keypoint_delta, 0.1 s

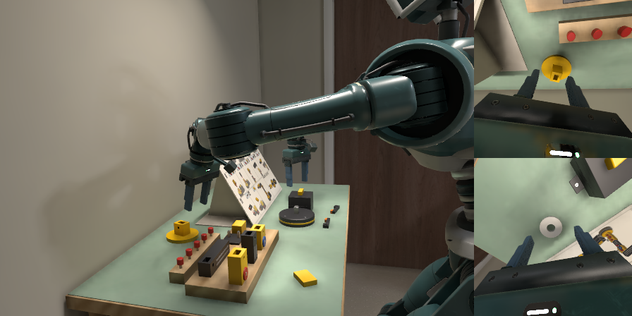R 204 336 1289, 0 100 -1, -72 0 -69, 80. L -128 299 960, -21 97 15, -59 0 -81, 53. Base. Camera 1164, -1 18 98, 100 5 0

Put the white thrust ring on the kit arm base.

R501518507500500500497500504 L463518514499499499498501500
